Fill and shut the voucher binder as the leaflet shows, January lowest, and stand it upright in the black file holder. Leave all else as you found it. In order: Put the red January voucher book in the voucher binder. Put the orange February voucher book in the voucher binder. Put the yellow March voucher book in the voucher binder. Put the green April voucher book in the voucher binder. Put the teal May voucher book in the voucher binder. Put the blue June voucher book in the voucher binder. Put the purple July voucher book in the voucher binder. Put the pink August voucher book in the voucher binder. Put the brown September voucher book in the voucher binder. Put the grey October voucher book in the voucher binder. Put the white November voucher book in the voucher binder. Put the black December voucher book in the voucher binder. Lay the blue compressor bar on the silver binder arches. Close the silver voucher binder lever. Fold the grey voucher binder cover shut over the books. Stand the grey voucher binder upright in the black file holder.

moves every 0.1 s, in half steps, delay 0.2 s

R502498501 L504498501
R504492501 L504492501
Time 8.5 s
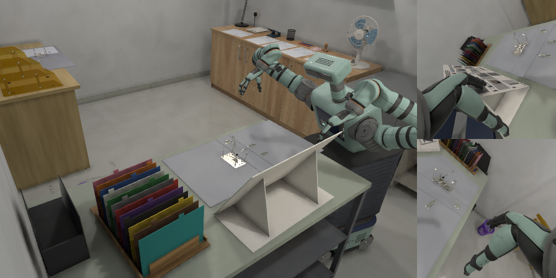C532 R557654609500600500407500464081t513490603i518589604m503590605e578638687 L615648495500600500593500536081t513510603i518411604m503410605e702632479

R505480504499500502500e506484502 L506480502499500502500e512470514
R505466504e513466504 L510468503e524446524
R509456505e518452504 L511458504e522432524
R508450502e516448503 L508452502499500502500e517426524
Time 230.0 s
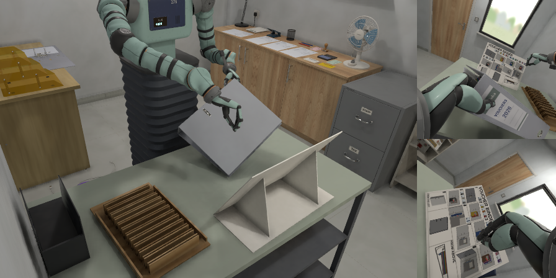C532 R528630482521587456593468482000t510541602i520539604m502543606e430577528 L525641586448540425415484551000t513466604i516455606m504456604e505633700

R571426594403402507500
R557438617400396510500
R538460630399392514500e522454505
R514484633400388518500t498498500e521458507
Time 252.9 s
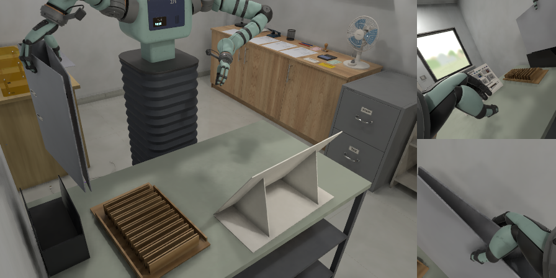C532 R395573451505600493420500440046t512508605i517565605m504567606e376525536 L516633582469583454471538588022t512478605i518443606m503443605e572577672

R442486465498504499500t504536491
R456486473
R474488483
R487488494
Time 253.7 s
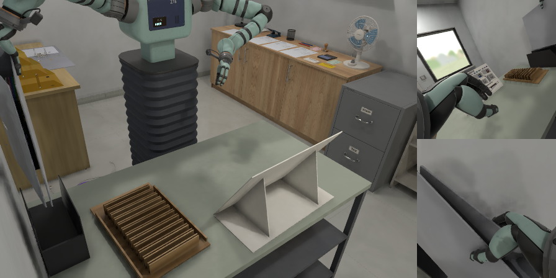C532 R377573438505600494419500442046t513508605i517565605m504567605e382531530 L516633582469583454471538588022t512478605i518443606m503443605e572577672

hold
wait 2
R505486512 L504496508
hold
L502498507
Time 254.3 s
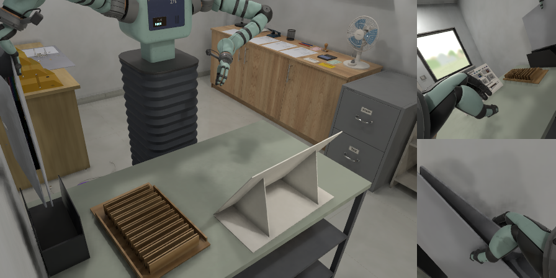C532 R377573438505600493419500442046t513508605i517565605m504567605e382531530 L516633582469583454471538588022t512478605i518443606m503443605e572577672

hold
hold
R504502501
R508518494
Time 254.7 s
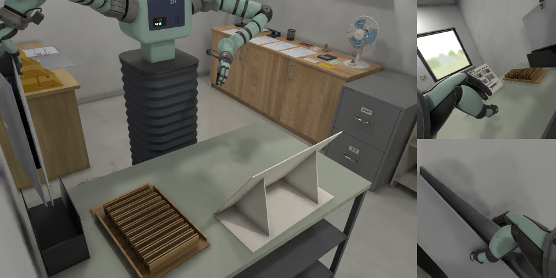C532 R378572439505600493419500442046t513508605i517565605m504567605e381531531 L516633583469583454471538588022t512478605i518443606m503443605e572577672

R510536495
R506552500
R503562503
R502568507
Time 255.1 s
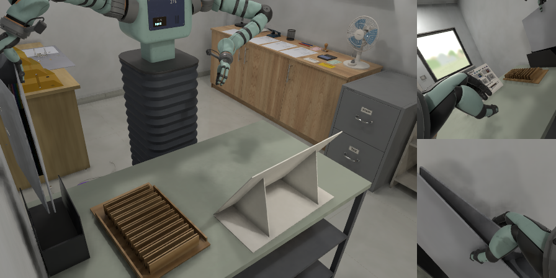C532 R379579437505600494419500442046t513508605i517565605m504567605e383534529 L516633583469583454471538588022t512478605i518443606m503443605e572577672

R502568507499502497500
R503566505
R506560500
R510554495
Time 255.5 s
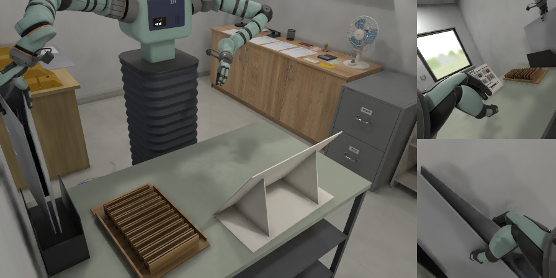C532 R379597436505600493418501442046t514508605i517565605m504567605e383541527 L516633583469583454471538588022t512478605i518443606m503443605e572577672

R513548492
R514540490
R511528493t502536491
R506514500
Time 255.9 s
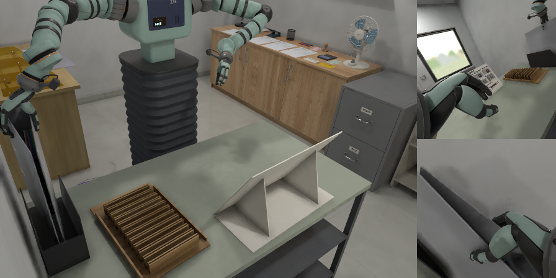C532 R381612434506600494418501443046t513508605i517565605m504567605e388551524 L516633583469583454471538588022t512478605i518443606m503443605e572577672

R502506507
R499502510
R498500512
R501500511
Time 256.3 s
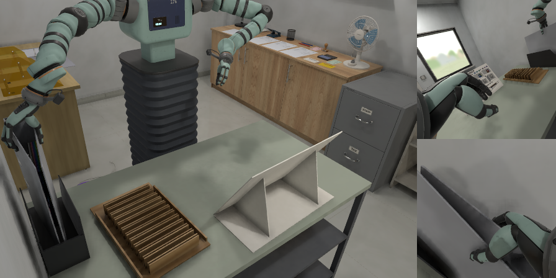C532 R382620432506600494418501443046t513508605i517565605m504567605e393559523 L516633583469583454471538588022t512478605i518443606m503443605e572577672

R501496509
hold
hold
R500496506
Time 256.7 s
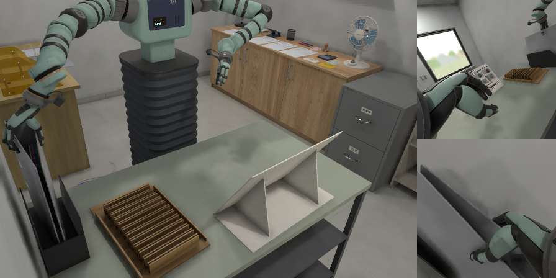C532 R382621432506600493418501443046t513508605i517565605m504567605e393560523 L516633583469583454471538588022t512478605i518443606m503443605e572577672

hold
hold
R500488506
hold
hold
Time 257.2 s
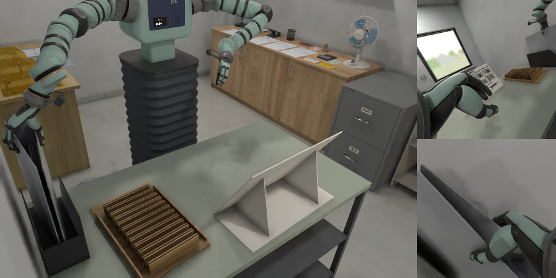C532 R382621432506600493418501442046t513508605i517565605m504567605e393560523 L516633583469583454471538588022t512478605i518443606m503443605e572577672

hold
hold
R502486507
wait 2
Rt501536491
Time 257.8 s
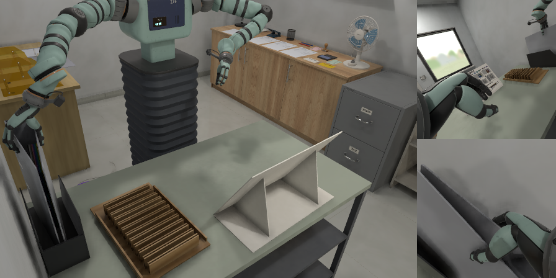C532 R382621432506600493418501442046t513508605i517565605m504567605e392559523 L516633583469583454471538588022t512478605i518443606m503443605e572577672

R501494509t500529494i500481496m500488497
R501498509t500511499i500493499m500495499
R502500507t500499500i500501500m500501500
R500502506t500499500m500501500
Rt500499500i500502500m500502500
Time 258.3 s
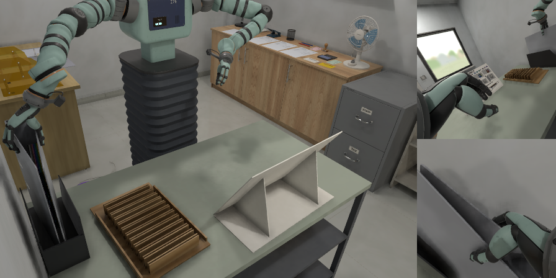C532 R382621432506600493418501443047t513507605i518566605m504567605e393560523 L516633583469583453471538588022t512478605i518443606m503443605e572577672

Rt500499500i500502500m500502500
Rt500496500i500505500m500505500
Rt500492500i500511500m500511500
Rt500490499i500516499m500516499
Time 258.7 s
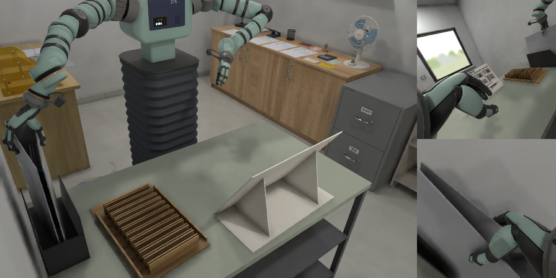C532 R382622433506600493418501443052t513505605i518569605m504571605e393561523 L516633583469583454471538588022t512478605i518443606m503443605e572577672

Ri500511500m500510500
Rt499497500i500505500m500504500
Rm500499500
Ri500499500
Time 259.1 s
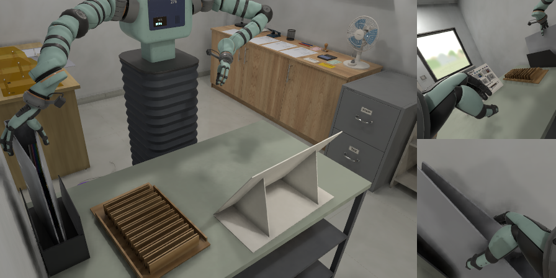C532 R382622433506600493418501442076t513495604i518584605m504585605e393561523 L516633583469583454471538588022t512478605i518443606m503443605e572577672

Rt500501500
R501494504
hold
R501492504
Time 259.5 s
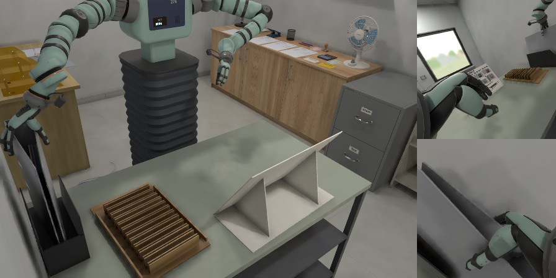C532 R382622433506600493418501442075t513495605i518583605m504583605e393561523 L516633583469583454471538588022t512478605i518443606m503443605e572577672

R501474504
R499454504
R498440506
R501432509
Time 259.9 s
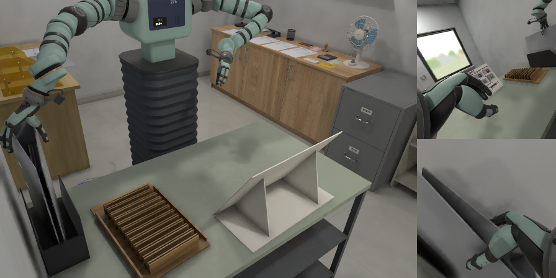C532 R382619433506600493418501442075t513496604i518583605m504583605e392559523 L516633583469583454471538588022t512478605i518443606m503443605e572577672

R510432520
R524436537
R535452562
R547472582
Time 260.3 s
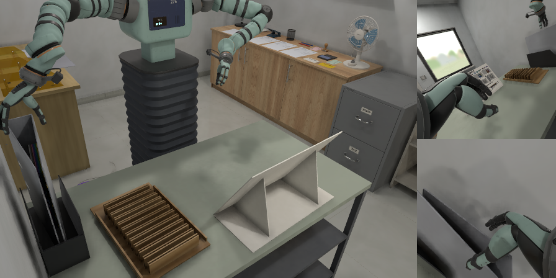C532 R384605435506600493418500442075t513496604i518583605m504583605e388548524 L516633583469583454471538588022t512478605i518443606m503443605e572577672

R552482588502500501500
R551486583
R542490566
R531492548
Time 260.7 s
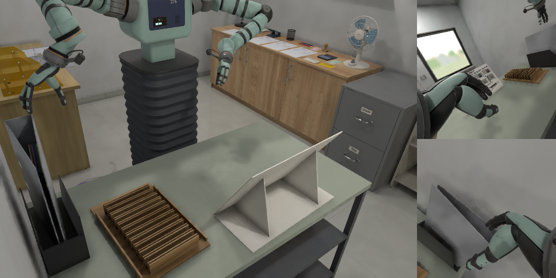C532 R395599454505600492418500442075t513496604i518583605m504583605e375533533 L516633583469583453471538588022t512478605i518443606m503443605e572577672

R516494528
R505496512
R501498504
hold
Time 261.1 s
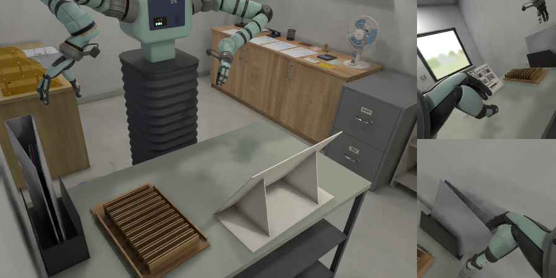C532 R400598460505600493418500442075t513496604i518583605m504583605e373532534 L516633583469583454471538588022t512478605i518443606m503443605e572577672

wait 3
R499496502
R498498499
hold
hold
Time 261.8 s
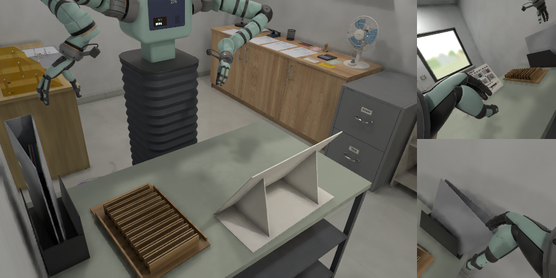C532 R399598460505600493418501442075t513496604i518583605m504583605e373532534 L516633583469583453471538588022t512478605i518443606m503443605e572577672

hold
hold
hold
hold
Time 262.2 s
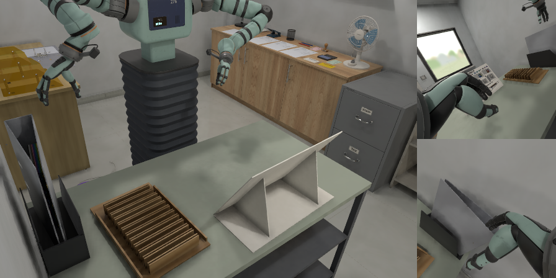C532 R399598460505600493418501442075t513496604i518583605m504583605e373532534 L516633583469583454471538588022t512478605i518443606m503443605e572577672

hold
hold
hold
hold
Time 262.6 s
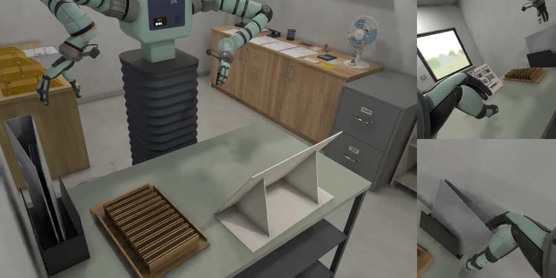C532 R399598460505600493418501442075t513496604i518583605m504583605e373532534 L516633583469583453471538588022t512478605i518443606m503443605e572577672

done
